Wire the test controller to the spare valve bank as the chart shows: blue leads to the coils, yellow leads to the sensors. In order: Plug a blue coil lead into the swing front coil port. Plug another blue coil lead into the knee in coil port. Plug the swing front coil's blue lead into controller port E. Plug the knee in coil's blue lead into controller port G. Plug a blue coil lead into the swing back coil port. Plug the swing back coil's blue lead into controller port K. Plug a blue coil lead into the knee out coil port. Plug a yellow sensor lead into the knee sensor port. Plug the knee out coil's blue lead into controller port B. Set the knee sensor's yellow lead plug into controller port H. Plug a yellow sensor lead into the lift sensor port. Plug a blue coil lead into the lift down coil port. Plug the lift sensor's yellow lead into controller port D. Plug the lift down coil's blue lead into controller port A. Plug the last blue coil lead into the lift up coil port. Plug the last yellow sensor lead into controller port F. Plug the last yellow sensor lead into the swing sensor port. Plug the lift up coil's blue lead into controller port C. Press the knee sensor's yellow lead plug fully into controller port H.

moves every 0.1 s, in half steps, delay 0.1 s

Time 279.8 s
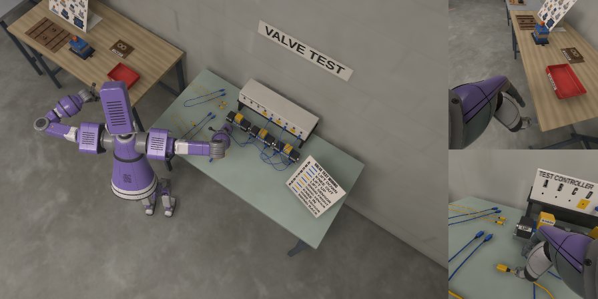C566 R510999524474594522565500576015t515526624i515568626m506544574r490540566e502934445 L313991562557578524577458453013t515473624i515433625m507457574r490460566e253946483

R496512504500496500500
hold
hold
hold
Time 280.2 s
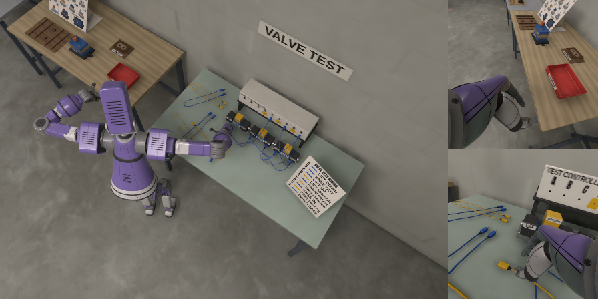C566 R510999525473594520561500580015t515526624i515568626m506544574r490540566e503936446 L313991562557578524577458453013t515473624i515433625m507457574r490460566e253946483

R493506507
R483514514
R470528521500502500500
R465538528
R470542521
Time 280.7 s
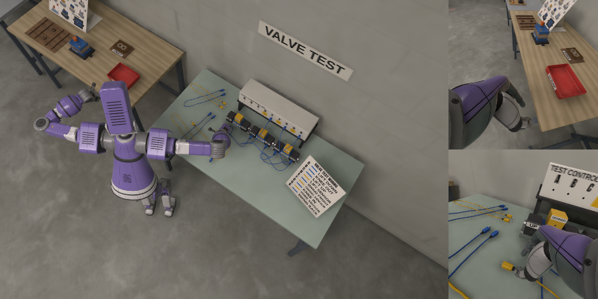C566 R507999528473594521561500579015t515526624i515568626m506544574r490540566e503940448 L313991562557578524577458453013t515473624i515433625m507457574r490460566e253946483

R481540514
R491530507
R496520502
R500508500
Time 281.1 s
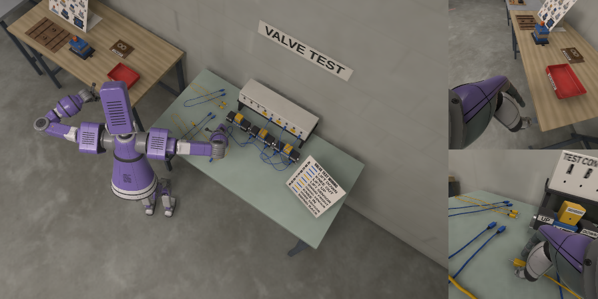C566 R502999531473594521561500579015t515526624i515568626m506544574r490540566e503948451 L313991562557578524577458453013t515473624i515433625m507457574r490460566e253946483

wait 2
Rt500502500i500498500
Rt500504499i500494498
Rt501513497i502486496m500500497r500500498
Rt501520494i503479493r500500497
